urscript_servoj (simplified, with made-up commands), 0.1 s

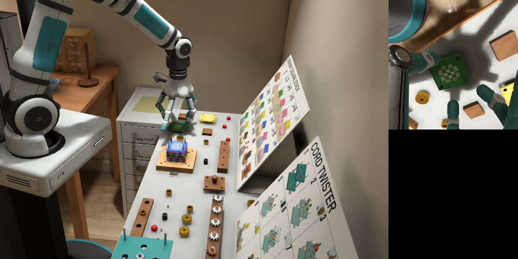R joints -57 17 114 0 49 40, 315 399 47, 0 0 -100, 96 29 0, 69, tips 0 -42 147, 113 -36 129, 25 35 146, -25 34 146, -111 -36 131. Torso joints 540. Base. Camera 748 -686 658, -28 82 -49, 94 34 3
servoj([-1.0007, 0.2921, 1.9889, -0.0015, 0.8599, 0.7038])
rq_move(144)
set_thumb([0.000, -0.042, 0.147])
set_index([0.113, -0.036, 0.129])
set_middle([0.025, 0.035, 0.146])
set_ring([-0.025, 0.034, 0.146])
set_little([-0.111, -0.036, 0.131])
set_torso([0.540])
set_base([0.000, 0.000, 0.0000])

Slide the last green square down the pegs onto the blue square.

servoj([-0.9970, 0.3183, 2.0036, 0.0045, 0.8127, 0.6944])
set_thumb([0.000, -0.043, 0.146])
set_index([0.113, -0.037, 0.129])
set_little([-0.113, -0.037, 0.129])
